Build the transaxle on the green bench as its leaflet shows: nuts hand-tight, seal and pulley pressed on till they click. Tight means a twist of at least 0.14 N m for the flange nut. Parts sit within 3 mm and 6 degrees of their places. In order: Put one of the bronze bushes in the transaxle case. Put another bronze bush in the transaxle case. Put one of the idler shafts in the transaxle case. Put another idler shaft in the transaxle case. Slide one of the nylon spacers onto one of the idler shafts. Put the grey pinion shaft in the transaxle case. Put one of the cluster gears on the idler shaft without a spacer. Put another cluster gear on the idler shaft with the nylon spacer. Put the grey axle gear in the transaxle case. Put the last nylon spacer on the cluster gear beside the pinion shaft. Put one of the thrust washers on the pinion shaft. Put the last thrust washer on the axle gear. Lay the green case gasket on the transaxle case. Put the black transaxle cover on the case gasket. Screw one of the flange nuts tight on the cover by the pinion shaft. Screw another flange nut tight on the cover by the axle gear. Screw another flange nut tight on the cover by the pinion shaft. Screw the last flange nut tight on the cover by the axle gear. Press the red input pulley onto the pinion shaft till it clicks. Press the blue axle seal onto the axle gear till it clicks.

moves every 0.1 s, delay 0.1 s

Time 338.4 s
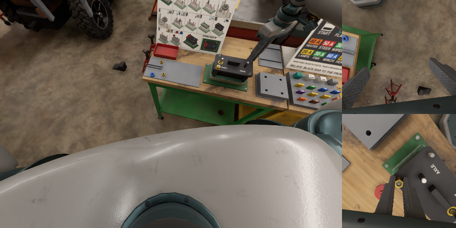C569 R603612368500600500408500461016e654549300 L409567374500600500401500483128e366518303 E490569

R498499499500526500500
R498499499500524500500
R499499499500518500500
hold
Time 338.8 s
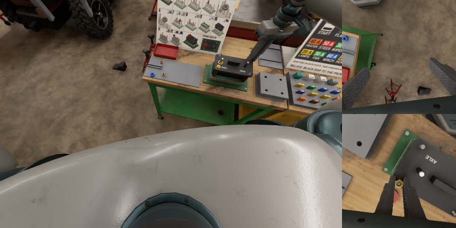C569 R603612368500600500401500488016e654550300 L409567374500600500401500483128e366518303 E490569

hold
hold
hold
R498499499500508500500
R498499499500516500500
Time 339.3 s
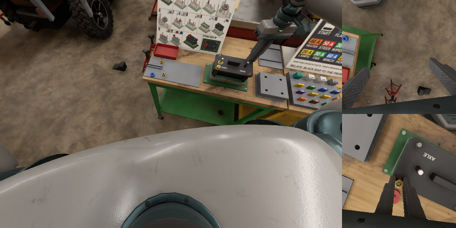C569 R603612368500600500400500494016e654550300 L409567374500600500401500483128e366519303 E490569

R498499499500522500500
R498499499500525500500
R498499499500526500500
R498499499500526500500e498498504
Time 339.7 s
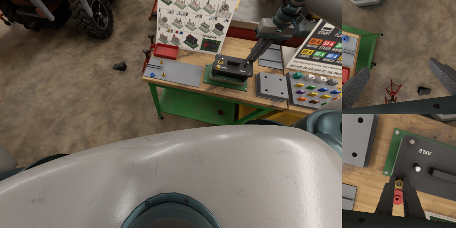C569 R603612368500600500402500518016e654550300 L409567374500600500401500483128e366519303 E490569

R498499499500526500500
R498499499500526500500
R498499499500526500500
R498499499500526500500
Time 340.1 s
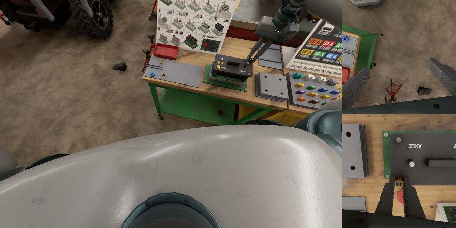C569 R603612368500600500409500542016e654549300 L409567374500600500401500483128e366519303 E490569

R498499499500525500500
R498499499500525500500
R498499499500526500500
R498498499500526500500
